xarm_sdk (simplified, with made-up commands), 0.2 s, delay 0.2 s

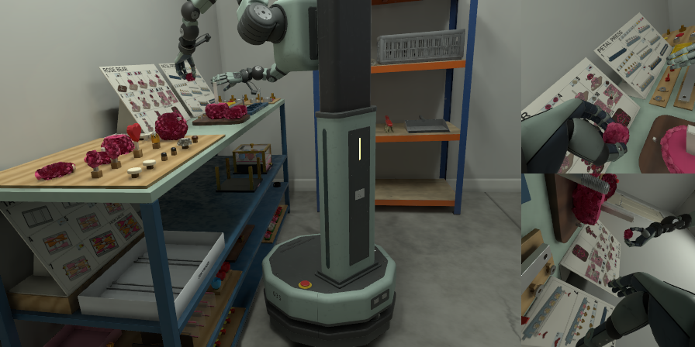R 686 23 917, 73 54 -43, -42 84 35, 81, tips 13 -10 103, 18 89 104, 3 89 105, -11 90 102. L 517 253 987, 9 -29 -95, -95 -30 0, 29, tips 12 -18 104, 17 -59 105, 3 -59 105, -10 -53 102. Base. Camera -990 971 1026, 79 -54 -28, -58 -81 -7
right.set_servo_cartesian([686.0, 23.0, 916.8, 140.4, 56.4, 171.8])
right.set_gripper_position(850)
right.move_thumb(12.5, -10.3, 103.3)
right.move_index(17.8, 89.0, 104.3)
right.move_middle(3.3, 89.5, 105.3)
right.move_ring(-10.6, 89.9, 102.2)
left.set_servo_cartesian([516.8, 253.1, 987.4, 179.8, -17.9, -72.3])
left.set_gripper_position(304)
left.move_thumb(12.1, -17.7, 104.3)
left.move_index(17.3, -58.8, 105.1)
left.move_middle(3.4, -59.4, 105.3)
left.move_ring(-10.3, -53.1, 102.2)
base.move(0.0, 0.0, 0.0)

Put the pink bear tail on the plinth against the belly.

right.set_servo_cartesian([685.9, 23.1, 916.8, 140.6, 56.5, 171.9])
right.move_thumb(12.5, -10.2, 103.3)
left.set_servo_cartesian([524.0, 233.2, 989.0, 179.9, -18.1, -74.6])
left.set_gripper_position(147)
left.move_thumb(14.1, -32.7, 101.3)
left.move_index(17.3, -49.8, 103.1)
left.move_middle(3.9, -55.3, 104.0)
left.move_ring(-10.4, -53.0, 102.2)
